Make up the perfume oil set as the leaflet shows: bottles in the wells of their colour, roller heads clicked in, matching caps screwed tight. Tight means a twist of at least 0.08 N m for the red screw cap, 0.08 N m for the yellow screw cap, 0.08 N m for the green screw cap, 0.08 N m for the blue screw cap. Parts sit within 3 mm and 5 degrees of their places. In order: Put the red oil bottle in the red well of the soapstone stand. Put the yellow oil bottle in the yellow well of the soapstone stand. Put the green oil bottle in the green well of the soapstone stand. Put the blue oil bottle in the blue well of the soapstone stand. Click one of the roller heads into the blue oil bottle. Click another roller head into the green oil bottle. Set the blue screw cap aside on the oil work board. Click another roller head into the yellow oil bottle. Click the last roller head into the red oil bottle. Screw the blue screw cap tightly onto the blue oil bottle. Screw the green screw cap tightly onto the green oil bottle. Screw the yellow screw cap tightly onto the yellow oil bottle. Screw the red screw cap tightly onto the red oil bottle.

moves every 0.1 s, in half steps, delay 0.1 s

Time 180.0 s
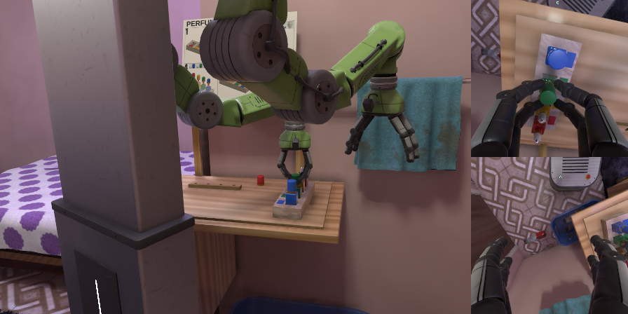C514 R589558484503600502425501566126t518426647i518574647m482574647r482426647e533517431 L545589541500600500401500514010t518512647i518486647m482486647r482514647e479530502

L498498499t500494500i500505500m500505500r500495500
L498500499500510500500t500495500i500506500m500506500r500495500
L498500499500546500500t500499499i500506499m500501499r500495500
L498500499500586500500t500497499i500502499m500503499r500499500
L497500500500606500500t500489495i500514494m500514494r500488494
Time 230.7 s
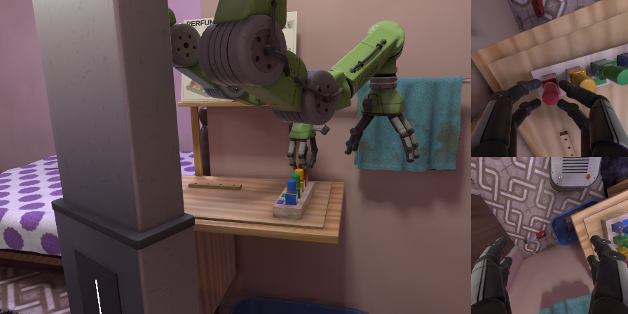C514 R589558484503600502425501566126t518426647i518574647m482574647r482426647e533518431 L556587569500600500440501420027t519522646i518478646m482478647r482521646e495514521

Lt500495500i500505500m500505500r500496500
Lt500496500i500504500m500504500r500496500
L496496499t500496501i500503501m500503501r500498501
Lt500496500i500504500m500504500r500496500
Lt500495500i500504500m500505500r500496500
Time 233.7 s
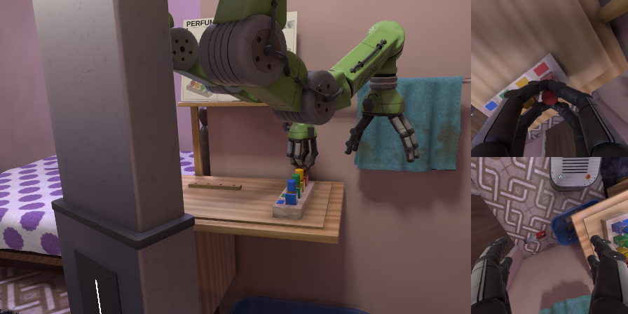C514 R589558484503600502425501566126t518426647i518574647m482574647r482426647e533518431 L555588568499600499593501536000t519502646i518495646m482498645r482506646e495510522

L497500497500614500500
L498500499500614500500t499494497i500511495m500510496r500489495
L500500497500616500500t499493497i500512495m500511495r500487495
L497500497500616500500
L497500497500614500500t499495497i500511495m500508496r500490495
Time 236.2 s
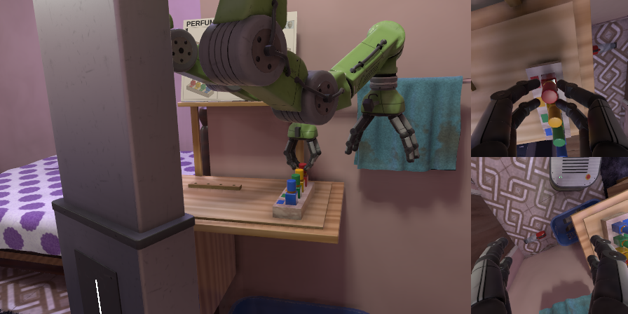C514 R589558484503600502425501566126t518426647i518574647m482574647r482426647e533518431 L555587568499600500594501467025t518518646i518478647m482478647r482518647e495510521

L498496499500384500500
L497498497500386500500m500502500
L498498499500386500500
L496500499500384500500
L498496499500384500500
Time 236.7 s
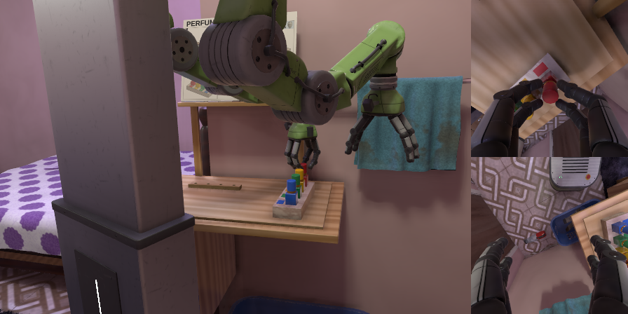C514 R589558484503600502425501566126t518426647i518574647m482574647r482426647e533518431 L555587568500600499577500564021t518518646i518481647m482482647r482518647e495512521

L497498497500386500500
L498498499500386500500
L496500499500384500500
L497498500500384500500
L498498499500386500500
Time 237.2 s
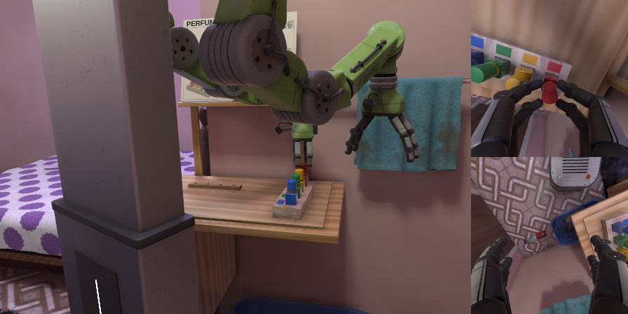C514 R589558484503600502425501566126t518426647i518574647m482574647r482426647e533518431 L555587568500600500484501599021t518518646i518481647m482482647r482518647e494513521

L498498499500386500500
L497500497500386500500
L497498497500384500500
L497498497500384500500
L498496499500384500500
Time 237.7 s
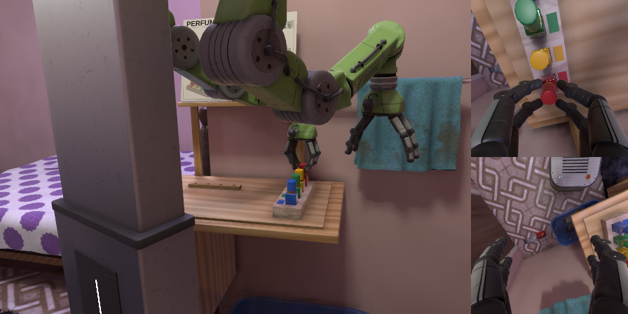C514 R589558484503600502425501566126t518426647i518574647m482574647r482426647e533518431 L555587568500600500412500547021t518518646i518481647m482482647r482518647e494514521

L497498500500394500500t500498500i500504500m500503500r500497500
L497500500500432500500t500496500i500506500m500505500r500495500
Li500506500m500505500r500495500
L497498497501498498500t500496501i500506500m500505500r500495500
L497498497501504498500t500496501i500506500m500505500r500494500
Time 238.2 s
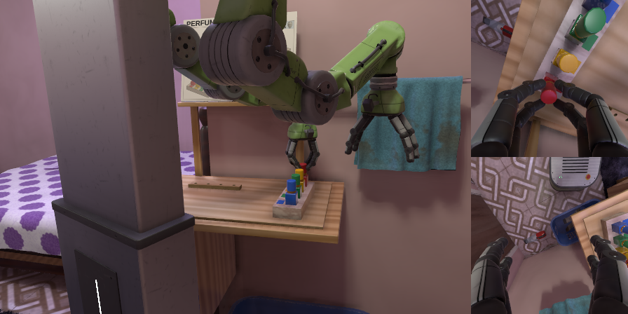C514 R589558484503600502425501566126t518426647i518574647m482574647r482426647e533518431 L555587568500600500401500488010t518514647i518488647m482487647r482513647e494515521

Lt500495500i500506500m500505500r500494500
L498500499500510500500t500494500i500506500m500506500r500494500
L498498499500546500500t500494500m500506500r500499500
L498498499500584500500t500498500i500503499m500502499r500497499
L496498499500604500500t500490495i500516492m500514493r500484493
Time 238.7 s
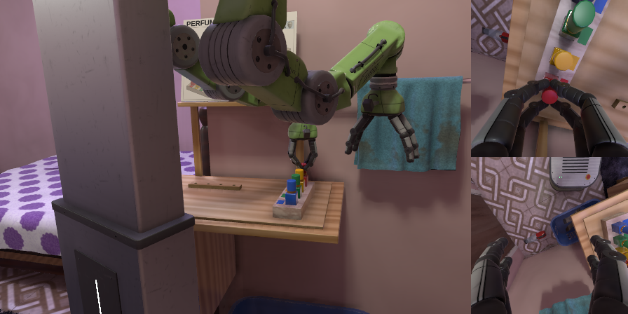C514 R589558484503600502425501566126t518426647i518574647m482574647r482426647e533518431 L555587568501600501400501510000t519507647i518493648m482493647r482509647e494515521

L496498499500606500500t500482490i500527484m500525485r500472485
L498498499500608500500t500477487i500534478m500532480r500467479
L498498499500608500500
L498498499500608500500i500530480m500528482r500470481
L498500499500608500500t499481488
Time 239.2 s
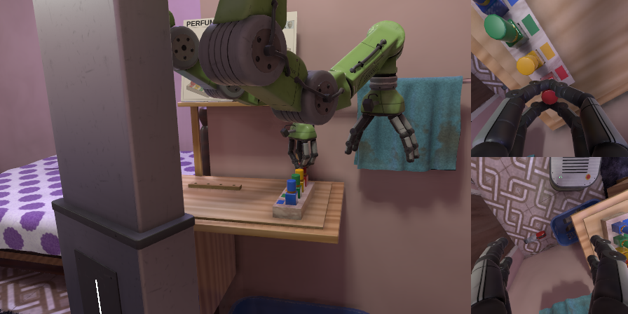C514 R589558484503600502425501566126t518426647i518574647m482574647r482426647e533518431 L555587568500600499460501591000t519503645i518497646m482497645r482504646e494513521

L498498499500608500500
L496498499500608500500r500469480
L496498499501608498500
L497498500501608498500t499481489r500469479
L497498500500606500500
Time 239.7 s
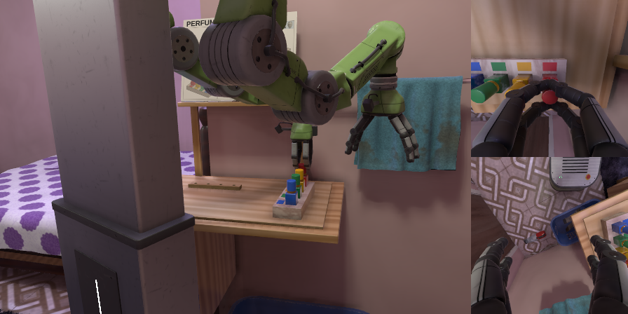C514 R589558484503600502425501566126t518426647i518574647m482574647r482426647e533518431 L555588568500600499553500585000t519503645i518496646m482499644r482504646e494512521

L498498499500606500500
L497498497500608500500
L497498497501610498500
L497498497501608498500i500531479
L497498497500606500500
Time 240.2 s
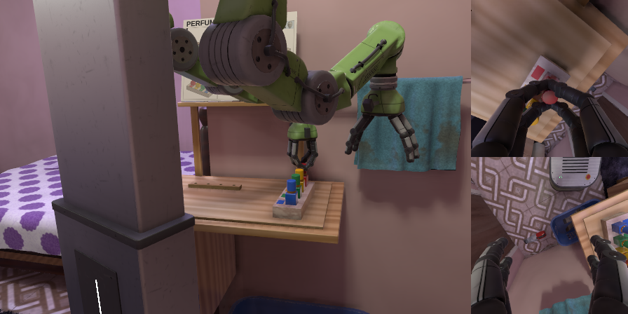C514 R589558484503600502425501566126t518426647i518574647m482574647r482426647e533518431 L555588569500600500599500514000t519502645i518496646m482499644r482504646e495511521

L498498499500606500500
L498498499500608500500
L498498499500608500500
L497498497500608500500
L496498499500608500500
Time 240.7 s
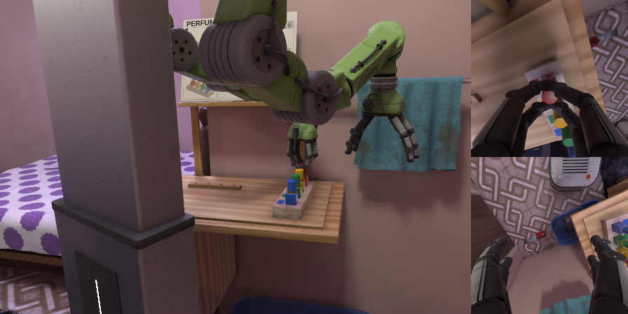C514 R589558484503600502425501566126t518426647i518574647m482574647r482426647e533518431 L555588569499600500561501421000t519502644i518495647m482499644r482505646e495509522

L497498497500608500500
L497498497500608500500
L497496497498600499500e503484505
L497496500498564499500
L497498500500526500500i500533478
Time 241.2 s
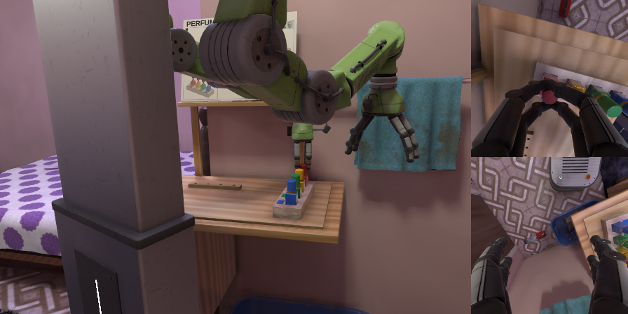C514 R589558484503600502425501566126t518426647i518574647m482574647r482426647e533517431 L555588568500600500481500402000t519501644i518494647m482499644r482505647e496506522

hold
hold
Lt499490495i500526485m500519490r500475486
Li500525485m500518490r500477486
L497496497
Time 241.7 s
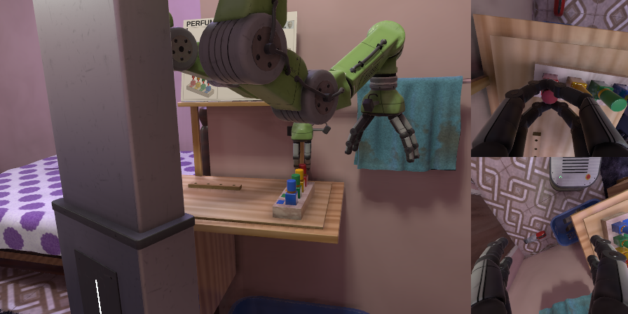C514 R589558484503600502425501566126t518426647i518574647m482574647r482426647e533517431 L555588569500600500479500402000t520501644i518493648m482499644r482505647e496506522

Lr500476486
Li500527484
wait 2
Lt499492495i500524486m500515491r500479488
L497496497500490500500t499502499i500511492m500503497r500492494
L497496497500454500500t499513502i500495497m500488501r500507499
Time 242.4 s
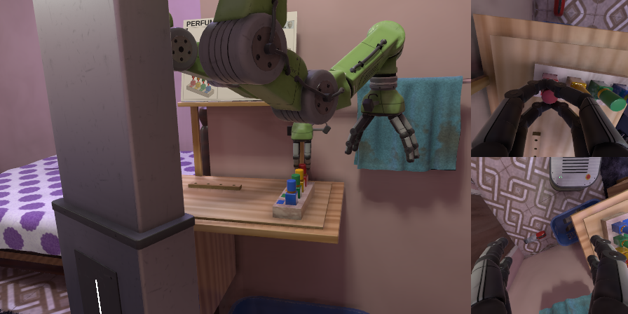C514 R589558484503600502425501566126t518426647i518574647m482574647r482426647e533517431 L555588568500600500480500402000t520501644i518492648m482499644r482505647e496506522

L497496497500418500500t499516503i500488499m500483502r500513500
L498498499500398500500t499515503i500485501m500482503r500515501
L498496499501392498500i500488501m500487502r500510501
L497498497500392500500t500502500i500493501r500503500
L495500496500392500500i500499501m500500501
